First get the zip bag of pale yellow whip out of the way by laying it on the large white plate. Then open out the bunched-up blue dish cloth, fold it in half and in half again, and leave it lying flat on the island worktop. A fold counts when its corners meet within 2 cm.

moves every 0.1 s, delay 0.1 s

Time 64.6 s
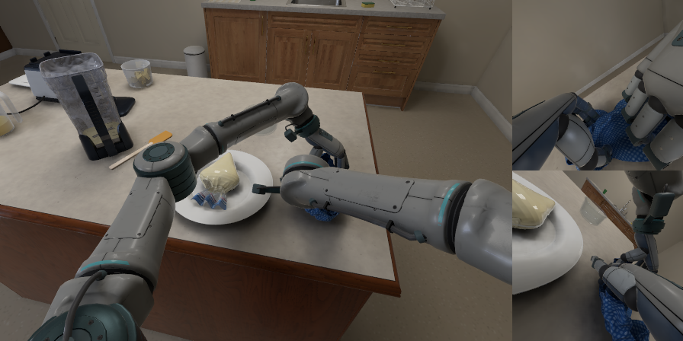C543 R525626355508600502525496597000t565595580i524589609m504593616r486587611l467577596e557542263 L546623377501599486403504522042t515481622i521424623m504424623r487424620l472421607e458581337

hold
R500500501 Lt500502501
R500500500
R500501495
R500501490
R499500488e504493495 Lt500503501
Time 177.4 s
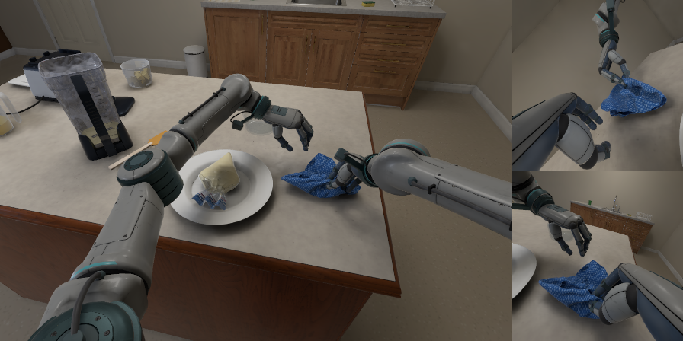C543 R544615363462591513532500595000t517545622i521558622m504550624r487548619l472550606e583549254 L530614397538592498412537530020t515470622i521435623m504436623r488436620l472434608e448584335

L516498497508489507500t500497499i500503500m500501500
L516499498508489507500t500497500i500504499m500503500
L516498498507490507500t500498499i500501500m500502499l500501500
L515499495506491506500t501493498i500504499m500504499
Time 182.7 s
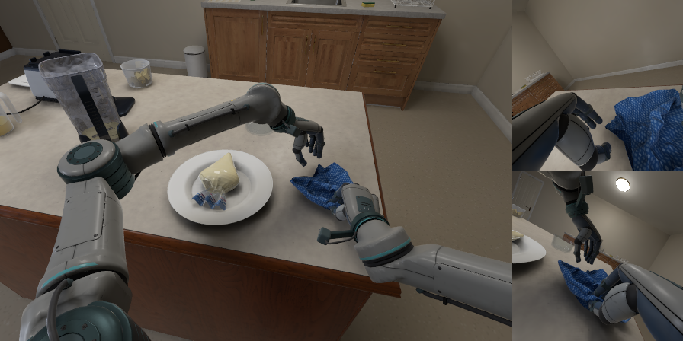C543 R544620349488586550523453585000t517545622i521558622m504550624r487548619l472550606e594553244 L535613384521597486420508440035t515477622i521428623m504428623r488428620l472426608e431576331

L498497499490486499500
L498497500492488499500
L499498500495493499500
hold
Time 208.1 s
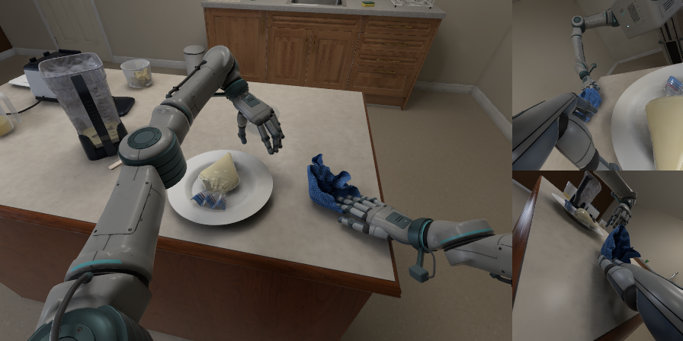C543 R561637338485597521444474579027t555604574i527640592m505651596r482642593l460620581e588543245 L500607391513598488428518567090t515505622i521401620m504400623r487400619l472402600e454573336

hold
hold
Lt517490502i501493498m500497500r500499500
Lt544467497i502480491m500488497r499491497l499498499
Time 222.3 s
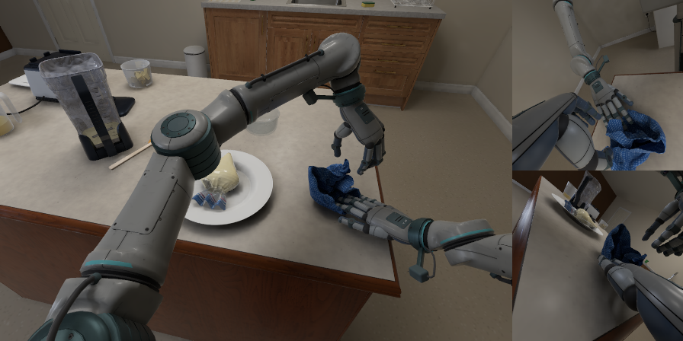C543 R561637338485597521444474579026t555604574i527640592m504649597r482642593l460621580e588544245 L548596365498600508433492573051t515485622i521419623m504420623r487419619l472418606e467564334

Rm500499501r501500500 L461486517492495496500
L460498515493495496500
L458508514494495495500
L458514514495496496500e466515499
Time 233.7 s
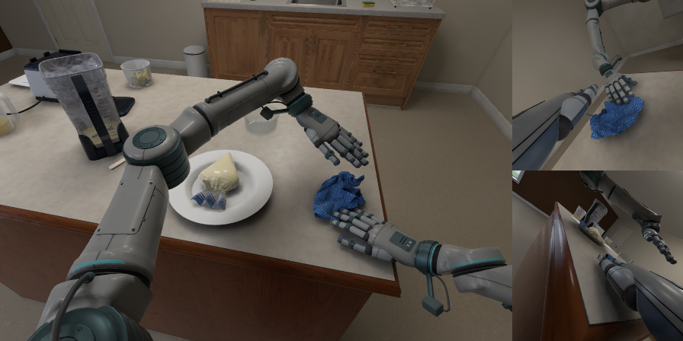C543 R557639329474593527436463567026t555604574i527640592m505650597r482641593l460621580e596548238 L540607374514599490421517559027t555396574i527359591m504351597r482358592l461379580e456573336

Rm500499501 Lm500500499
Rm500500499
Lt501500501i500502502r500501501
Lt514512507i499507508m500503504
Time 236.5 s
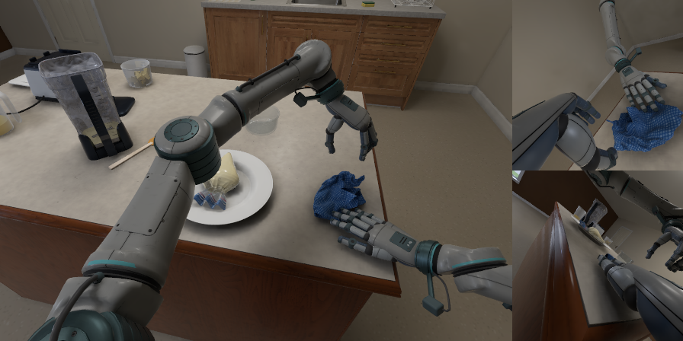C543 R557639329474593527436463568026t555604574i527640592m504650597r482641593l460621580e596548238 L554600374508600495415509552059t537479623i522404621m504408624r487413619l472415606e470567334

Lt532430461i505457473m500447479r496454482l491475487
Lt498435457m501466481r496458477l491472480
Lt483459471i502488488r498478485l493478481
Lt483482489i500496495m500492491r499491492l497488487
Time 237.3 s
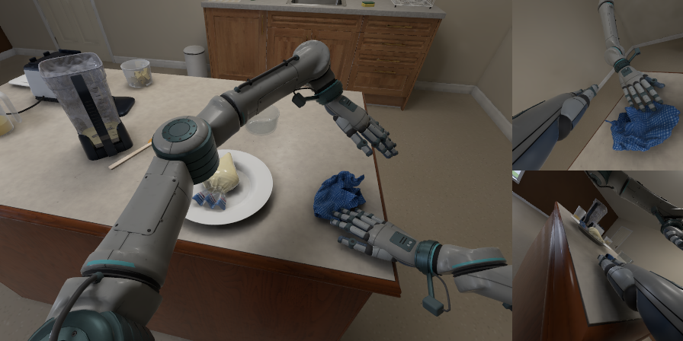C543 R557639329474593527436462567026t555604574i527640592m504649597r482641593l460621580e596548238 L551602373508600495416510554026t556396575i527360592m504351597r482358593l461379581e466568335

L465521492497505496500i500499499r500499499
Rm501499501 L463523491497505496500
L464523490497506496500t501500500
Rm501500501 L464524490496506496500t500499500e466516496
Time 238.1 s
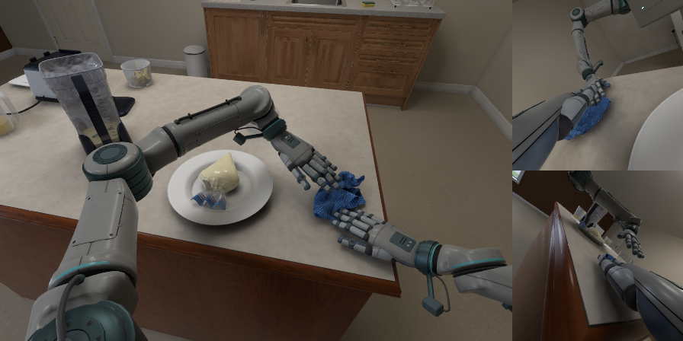C543 R557639329474593527436463567026t555604574i527640592m504650597r482641593l460621580e597549238 L523624366518597485427524564026t556396574i527359591m505351597r482358592l461379581e437581333

L497533498t501501500
L501523499t499500500
L501512500
L500503500
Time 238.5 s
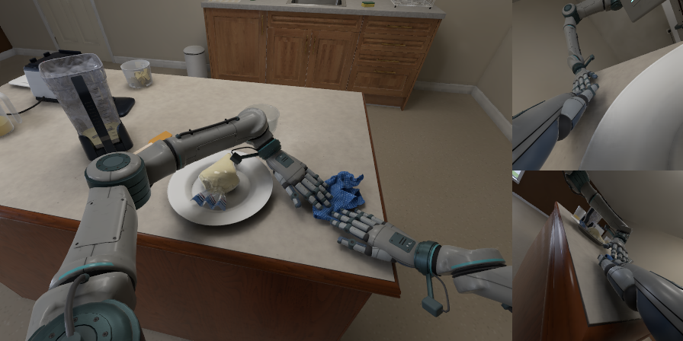C543 R557639329474593527436463567026t555604574i527640592m505650597r482641593l460621580e596549238 L523635365518597484428524565027t557397574i527359591m505351597r482358592l461379581e437584333

Rm500500499
Lt501500500
Lt501500500
Re504505496 Lt499500500
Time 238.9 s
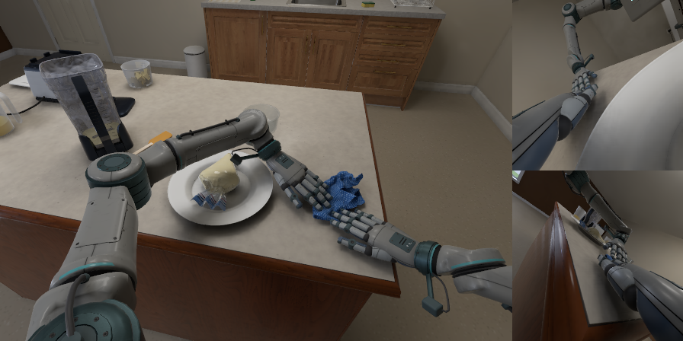C543 R557639329474593527436463568026t555604574i527640592m505650597r482641593l460621580e596549238 L523635365518597484428524565027t557396574i527359591m505351597r482358592l461379581e437584333

Re509510492 Lt499500500
Re512514491
Re511512491
Re510513492
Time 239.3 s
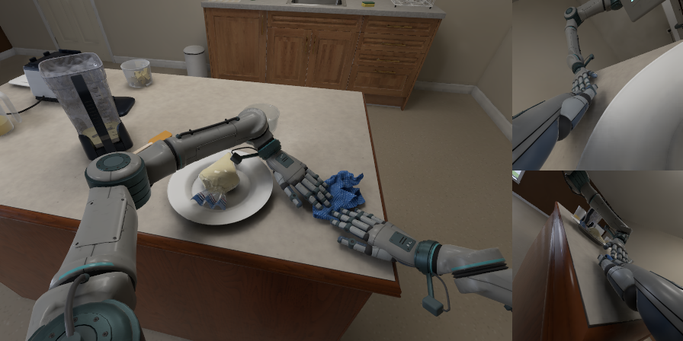C543 R557639329474593527436463568026t555604574i527640592m504650596r482641593l460621580e601553235 L522634365518597484428524565027t556396574i527359591m505351597r482358592l461379581e437584333

R500494500e507507492
R501480500499502500500
R503468502498504500500
R506467504494509501500
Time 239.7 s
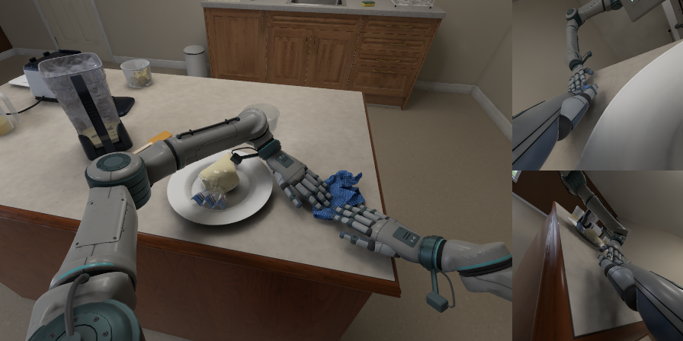C543 R558631329475593527439464570026t555604574i527640592m504650596r482641593l460621580e601549231 L522634365518597484428524565027t556396574i527359591m504351597r482358592l461379581e437584333

R509470506490513502500
R510474507489514501500
R511476507490514501500e473468503
R510478507490515501500e473473503
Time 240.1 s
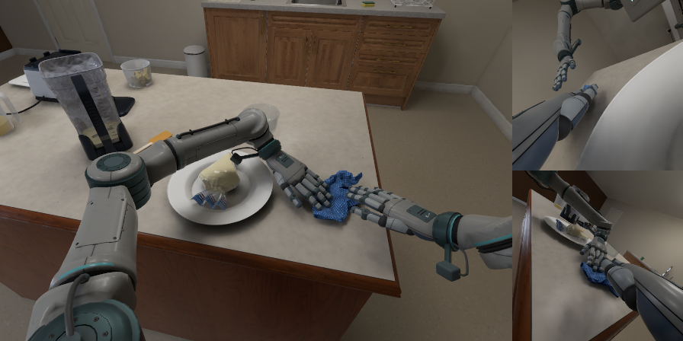C543 R562619332477596517456474586026t555604574i527640592m505650596r482641593l460621580e590534232 L523634365518597484428524565027t556396574i527359591m505351597r482358592l461379581e437584333

R509479508491515502500e469474506
R506482510492515502500e469478508
R503486512493516503500
R500490513494516504500
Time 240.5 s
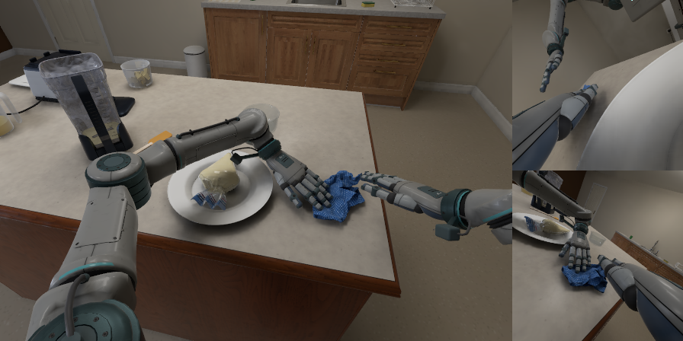C543 R565612336476597511478484596026t555604574i527640592m505650596r482641593l460621580e577525235 L523634365518597484428524565027t556396574i527359591m504351597r482358592l461379581e437584333

R498491514495516504500
R497492514495516504500
R497492514495516505500
R497491514495516505500
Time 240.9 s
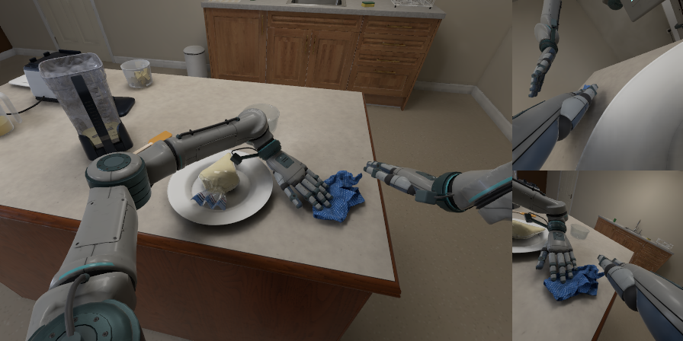C543 R564608342471595509504491600026t555604574i527640592m504650596r482641593l460621580e564521241 L523635365518597484428524565027t556396574i527359591m505351597r482358592l461379581e437584333

R497491515495516504500
R497492514495516504500e467501512
R498494512496514503500e473503509
R499497506498507502500e485502505
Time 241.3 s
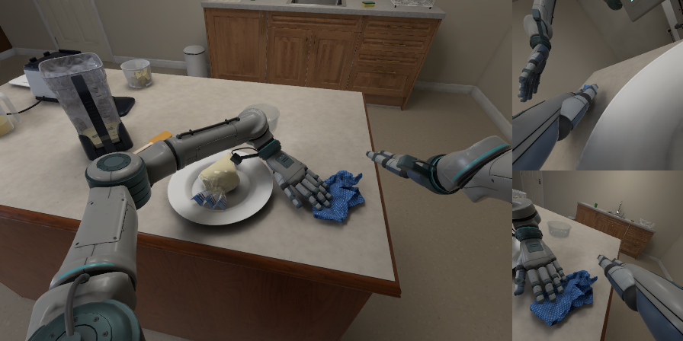C543 R563604348467594510527500596026t555604574i527640592m505650596r482641593l460621580e549521246 L523634365518597484428524565027t556396574i527359591m505351597r482358592l461379581e437584333

hold
hold
hold
hold
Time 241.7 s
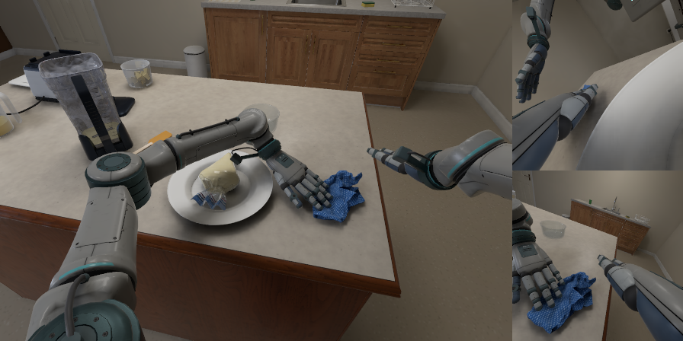C543 R563604348467594510529500596026t555604574i527640592m505650596r482641593l460621580e548522247 L522634365518597484428524565027t556396574i527359591m505351597r482358592l461379581e437584333

Rt503498501i500499502m500499501
Rt519481512i498491511m500493507r500498502
Rt521453529i496479519m500484515r502490511l501497504
Rt500426543i495471521m499469521r503480518l505493509
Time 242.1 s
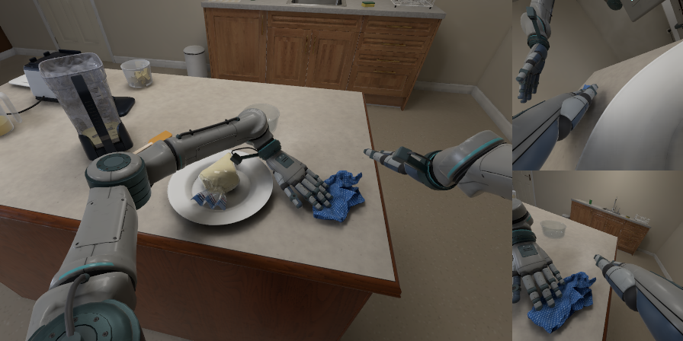C543 R563604348467594510529500596036t572586587i525631603m505643604r483638596l461620581e548522247 L522634365518597484428524565027t556396574i527359591m505351597r482358592l461379581e437584333

Rt458413538i496473516m499468517r504471521l508486514
Rt446431521m500473511r503478514l509486513
Rt455459504m500484504l506491508
Rt479481497r501492504l503494504
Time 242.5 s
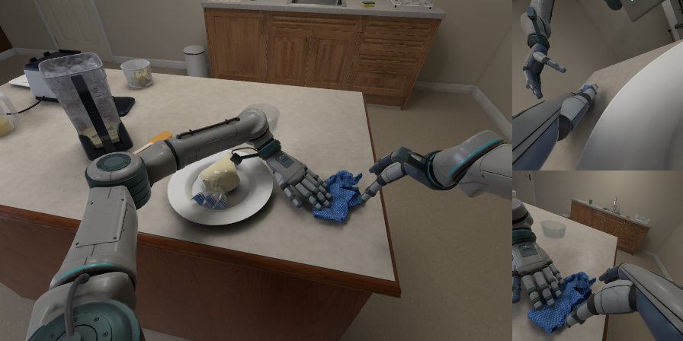C543 R563604348467594510529500596093t525498625i521604619m504608622r487610617l470605596e548522247 L523634365518597484428524565027t556396574i527359591m505351597r482358592l461379581e437584333

Rt491491497
Rm500498501
Rt497498499i498500500m500488501r500493502l501498501
Ri497500500m500464495r500470502l501486506
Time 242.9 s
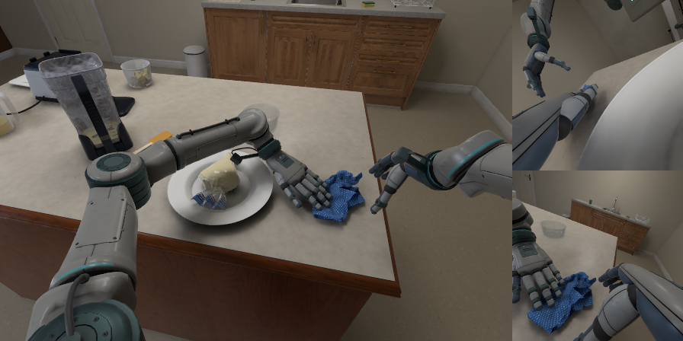C543 R563604348467594510529500596093t516489622i521604619m504602623r487604620l471602598e548522247 L523634365518597484428524565027t556396574i527359591m505351597r482358592l461379581e437584333

Ri495500500m501442477r502440485l505456504
Rm502449469r504437461l509439484
Rt500501500r503458458l509449469
hold
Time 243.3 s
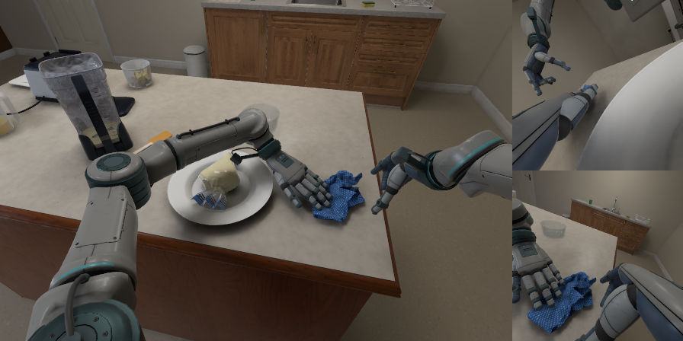C543 R563604348467594510529500596068t515490622i516604618m505541596r490534589l479540588e548522247 L523634365518597484428524565027t556396574i527359591m504351597r482358592l461379581e437584333

Rm501495492r501498493l503492484
Rm501497494r500500498l502498494
R502504500501503502500t500512500i500489503r500500498l502499496 L500501500
R505512500503508507500m500499498 L500502500
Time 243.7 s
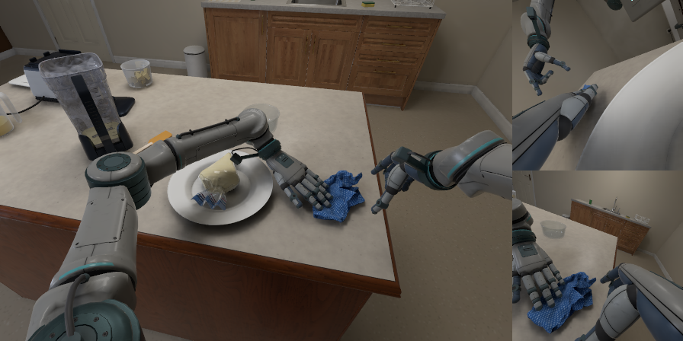C543 R563604348466593511530500595061t515493622i516601619m507537588r491532580l481532572e549522247 L523635365518597484428524565027t556396574i527359591m504351597r482358592l461379581e437584333

R507517499504511510500t500511500i500490503 L500504500
R507518499504511511500t500511500i500493502 L501505500
R505514500503509508500t500511500i500492502
R502506500t499509500i499489501 L500501500
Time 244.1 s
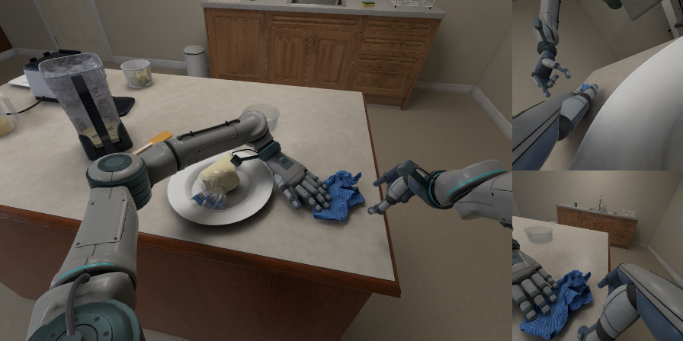C543 R565611348456587522544500590039t515508622i516589622m506536587r491532579l482532571e560523246 L522636365518597484428524565027t556396574i527359591m505351597r482358592l461379581e437585333

Rt499506500i499488501
Rt500505500i500488500
Rt500504500i500490500
Rt500505500
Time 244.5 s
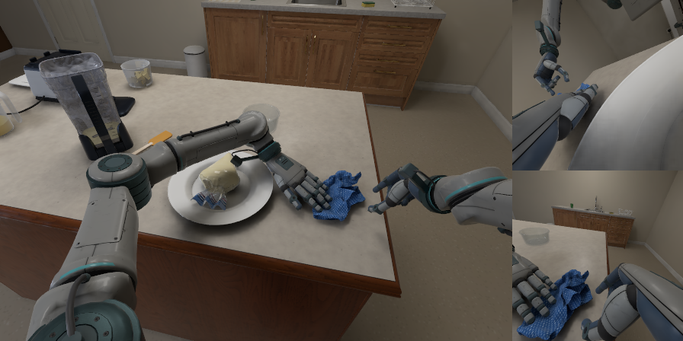C543 R565611348456587522545500589024t515516622i515574623m506536587r491532579l482532571e560524245 L523636365518597484428524565027t556396574i527359591m504351597r482358592l461379581e437585333

Rt500506500
Rt501500500i500498500
R500500500t501501499i501494499m500500499r500499498l501500499
Rt500504500i500499500m500501500r500500499l501500500
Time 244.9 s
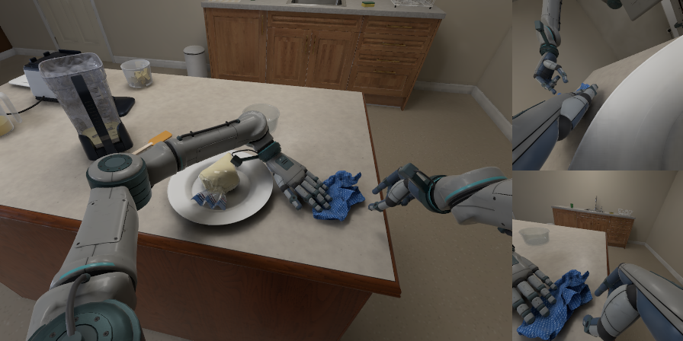C543 R565611348456587522545500589019t515519622i515570623m506536587r491531578l482532570e560524245 L523636365518597484428524565027t556396574i527359591m504351597r482358592l461379581e437585333

R500501501501501501500t500505499i500496500m500500499r500500499
R497504506502504504500t500504500i499500500m500500501
R494508511503506506500t500505500
R492511513503506505500t500503500i500497500m500500501
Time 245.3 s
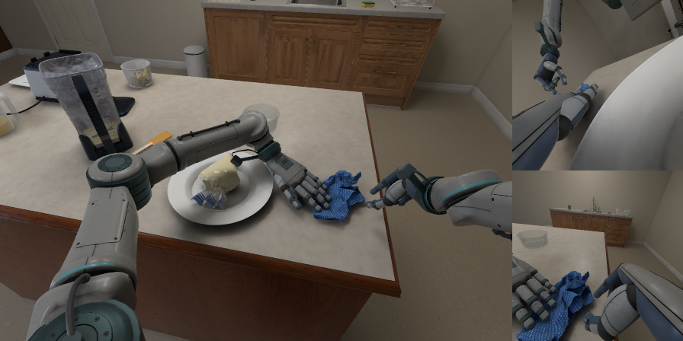C543 R564613351453584527549500587013t515524622i515568623m506536587r491531578l482532570e565526246 L523636365518597484428524565027t556396574i527359591m504351597r482358592l461379581e437585333

R491512511502504503500t500508498i501492499m500499497r500499497l501500498
R489512509t500502500i500501500m500500499r500499500l500500501
R490510507r500500501
R493507504m500501501
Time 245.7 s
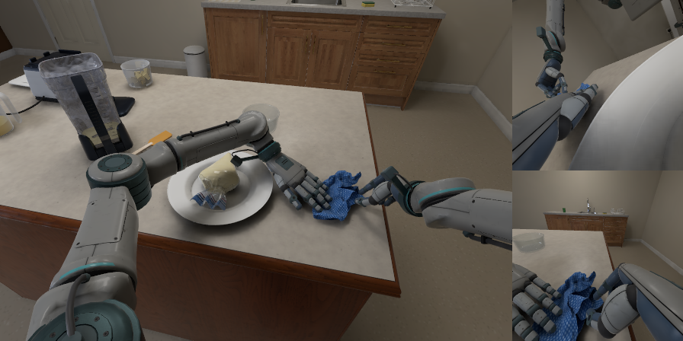C543 R559618355451582530552500585008t515529622i515566623m506536586r491531578l482532570e569531249 L523636365518597484428524565027t556396574i527359591m504351597r482358592l461379581e437585333

Rm500500501r500501500
hold
Rr500500499
hold
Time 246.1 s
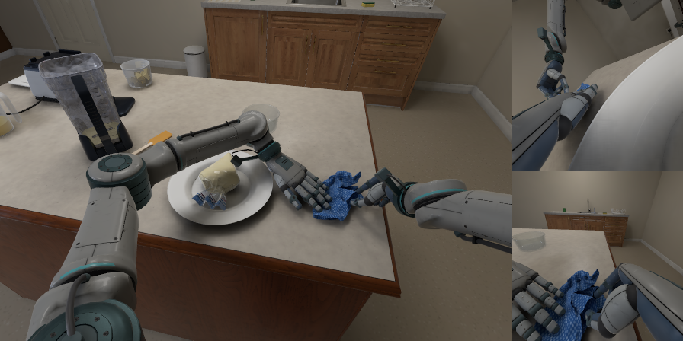C543 R559619356451582530552500585009t515528622i515568623m506536587r491532578l482532571e570532249 L523636365518597484428524565027t556396574i527359591m504351597r482358592l461379581e437585333

hold
R499500501t500505500i501494499
R498500502
Rt500505500i501496500
Rt500504500i500501500
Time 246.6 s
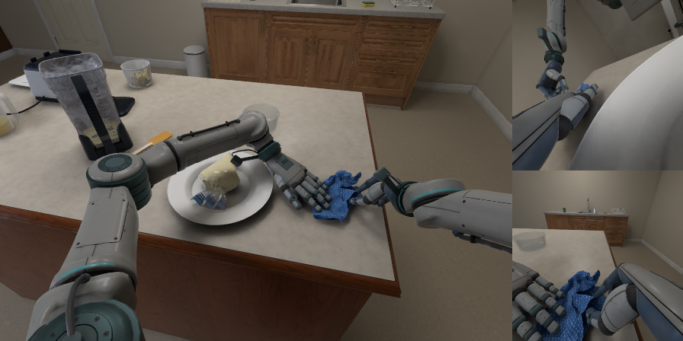C543 R558619356451582530552500585002t515532622i516562622m506536587r491532578l482532571e569532250 L523636365518597484428524565027t556396574i527359591m504351597r482358592l461379581e437585333

Rt500504500
Rt500504500i500497499
Rt499504500i500496499
Rt500504500i500498500
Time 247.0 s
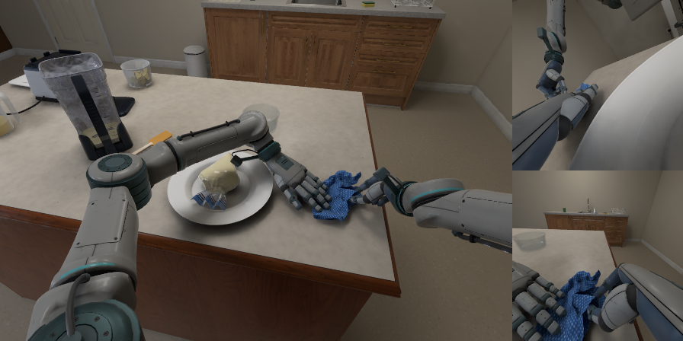C543 R558619356451582530552500585000t515537622i516561622m506536587r491532578l482532571e569532250 L523636365518597484428524565027t556396574i527359591m504351597r482358592l461379581e437585333

Rt500504500i500504501
Rt500504500i500503501
Rt500505500i501497500
Rt500505499i500496499
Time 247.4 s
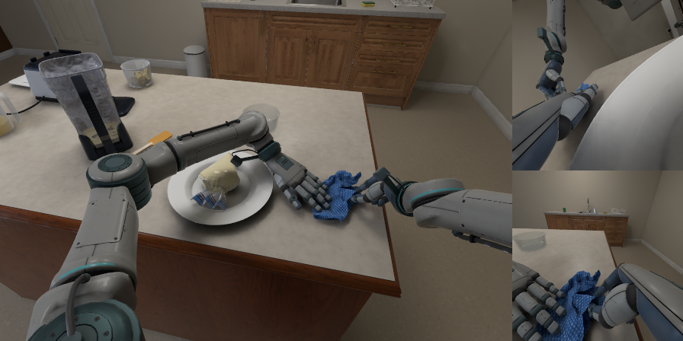C543 R558619356451582530552500585000t515540623i516563622m506537587r491532578l482532571e569532250 L523636365518597484428524565027t556396574i527359591m504351597r482358592l461379581e437585333

Rt500506499i500495499
Rt499506499i500495499
hold
Rt500506499i501496499
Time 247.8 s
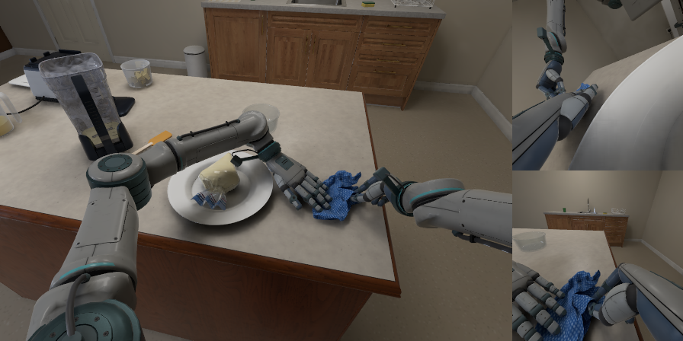C543 R558619356451582530552500585000t516541623i517556621m506537588r491532578l482532571e569532249 L523636365518597484428524565027t556396574i527359591m504351597r482358592l461379581e437585333

Rt500507499i501496499
hold
Rt499504498
Ri500496499
R500500500501499500500
R501500501503496499500i500496499
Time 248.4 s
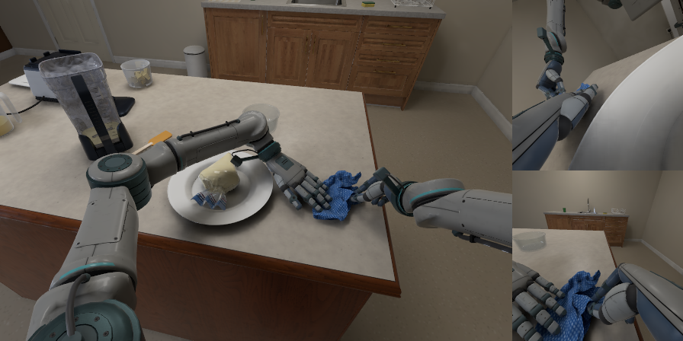C543 R558618356451582530552499585000t516539624i517553620m506537587r491532578l482532571e571532249 L523636365518597484428524565027t556396574i527359591m504351597r482358592l461379581e437585333

R503501501504494498500t499506497i500498499
R503501501505493497500t500512495i501493498m500499498r500499498l501500498
R503500502506492497500t501517493i502488496m500498496r500499496l502499496
R503500502506492497500t501518493i502487495m500498496r500499496
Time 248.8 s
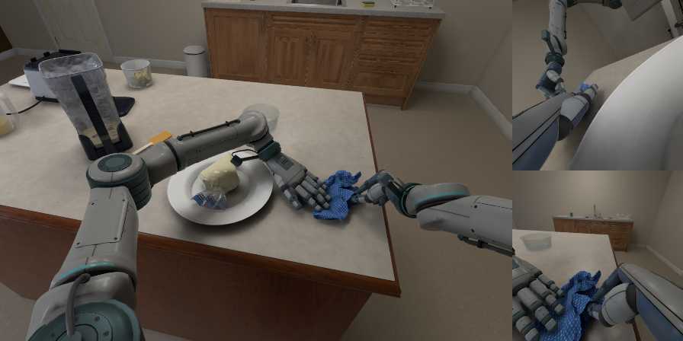C543 R559619356452582531544492590000t516540623i517553620m506537587r491531577l482532570e582539246 L523636365518597484428524565027t556396574i527359591m504351597r482358592l461379581e437585333

R503500501505493497500m500498496r500499496l502500496
R503501501505493498500m500498496r500499496l502500496
R503501502505493498500t501518492i502487495m501498496r500499496l501499496
R502501501506493497500m501498496r500499496l501499496
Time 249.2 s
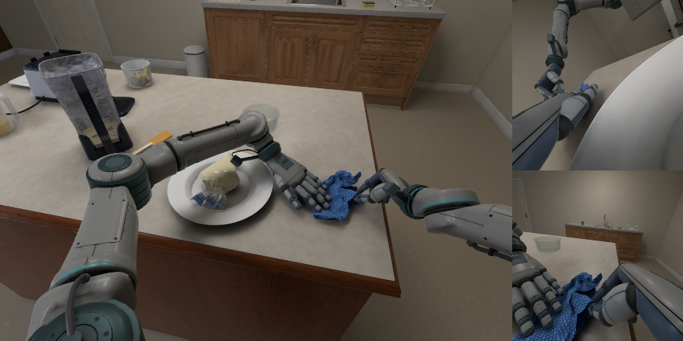C543 R560619357452581532533483593000t515540623i517552620m506536584r492530573l483531564e590545244 L523636365518597484428524565027t556396574i527359591m504351597r482358592l461379581e437585333

R502500501506493497500m501498496r500499496l501499496
R503500501505493498500m500498496r500499496
R503500502505493498500t502520492m500498496r500499496l500500498
R502501502505493497500m500498496r500499496l500501499
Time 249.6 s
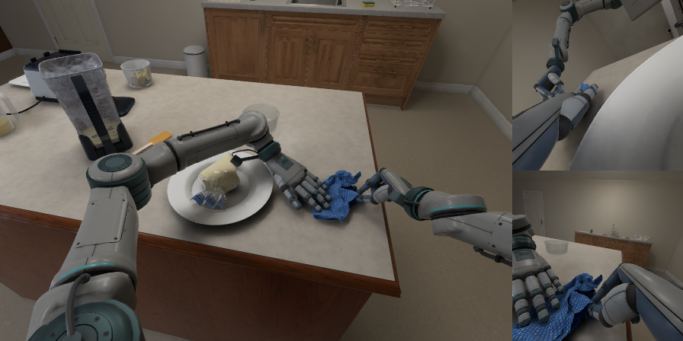C543 R561619358452581533522474594000t515539623i518550619m506535582r492529569l484530559e594551243 L523636365518597484428524565027t556396574i527359591m504351597r482358592l461379581e437585333

R502501501504494498500m500499496r500500496l500501499
Ri502488495m500499496l500501499
R500500500501499500500m501499496r500500497
Rm501499496r500500497
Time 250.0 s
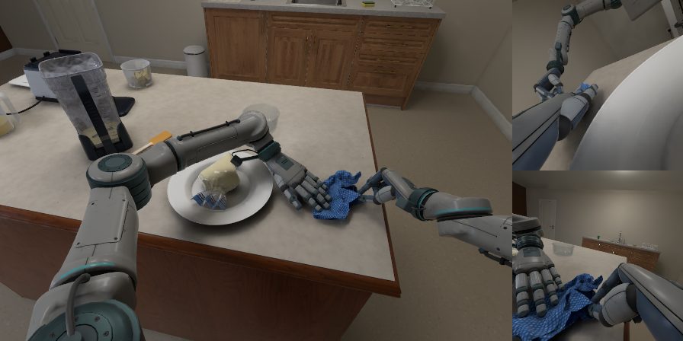C543 R562619358451581534515469594000t514539623i518550619m506535580r492528566l483531557e595553242 L523636365518597484428524565027t556396574i527359591m504351597r482358592l461379581e437585333

R500500500m501499496
Rm500499496r500501498
Rm500499496
Rm500499496
Rm500499496
Rm500499496
Rm500499496
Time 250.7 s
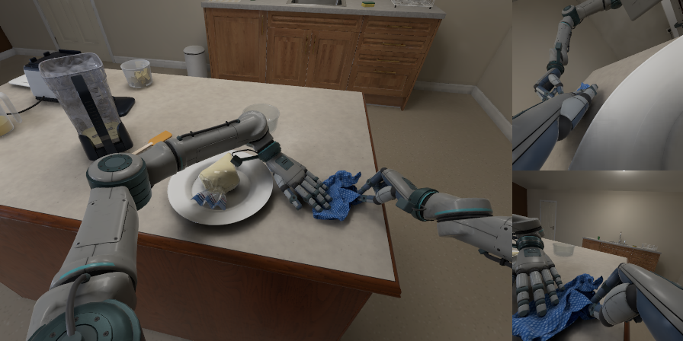C543 R562619358451581534515469594000t513540623i518550620m506534573r492529564l483531557e596553242 L523636365518597484428524565027t556396574i527359591m504351597r482358592l461379581e437585333

hold
Rm501499497
hold
Rm500499498
Rm500499498
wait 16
R500501501503497499500
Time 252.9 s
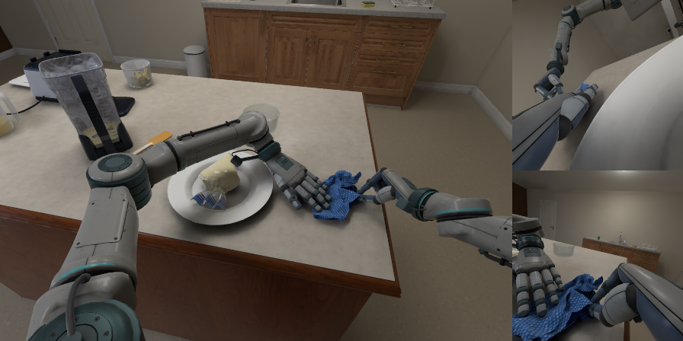C543 R562619358451581534515469594000t513540623i518550619m507533571r492529564l483531557e596553242 L523636365518597484428524565027t556396574i527359591m504351597r482358592l461379581e437585333

R501502501507494498500
R503503501508493498500
R503502501508493498500
R502502500508493498500e506515498
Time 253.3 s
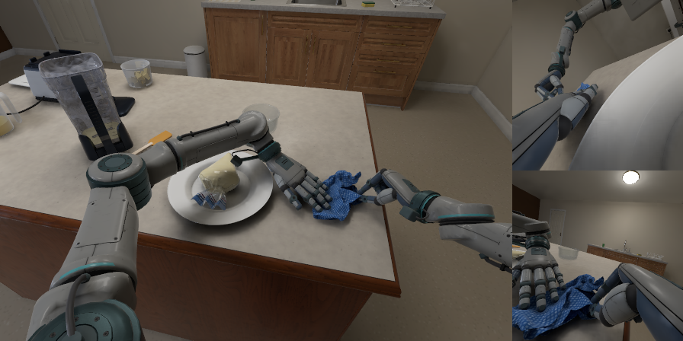C543 R562620359451578538504459591000t513540623i518550619m507533571r492529564l483531557e599561241 L522636365518597484428524565027t556396574i527359591m504351597r482358592l461379581e437585333

R502502501508494498500
R501502501508494498500e502511501
R502503501508494498500
R501502500505496499500
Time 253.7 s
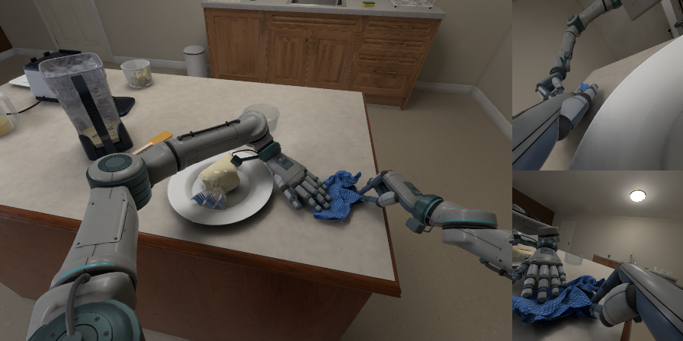C543 R563621359450575542494448585000t512540623i518550619m507533571r492529564l483531557e601566241 L523636365518597484428524565027t556396574i527359591m504351597r482358592l461379581e437585333

hold
R500500500
hold
L500499500
R500501500 L500490500
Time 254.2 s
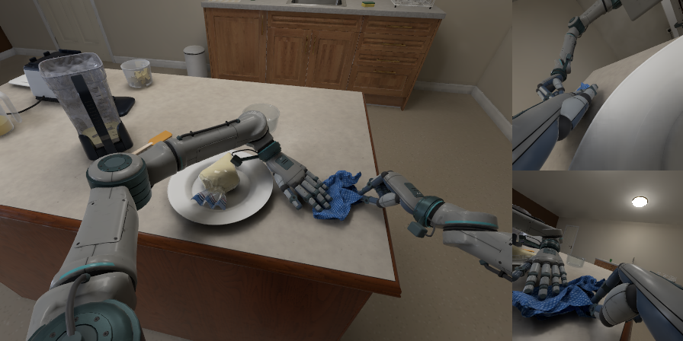C543 R563621359449575543493447584000t512540623i518550619m507533571r492529564l483531557e601567241 L523636365518597484428524565027t556396574i527359591m504351597r482358592l461379581e437584333

R500502500 L502482500
L509482500
L517487501
L522493502
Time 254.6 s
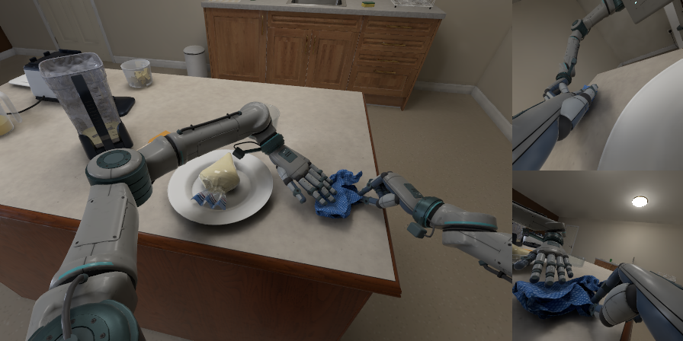C543 R563621359449575543493447584000t512540623i518550619m507533571r492529564l483531557e601567241 L526629365518597484428524565027t556396574i527359591m504351597r482358592l461379581e440582334

L523498501
L519507500
L513516500
L506520500
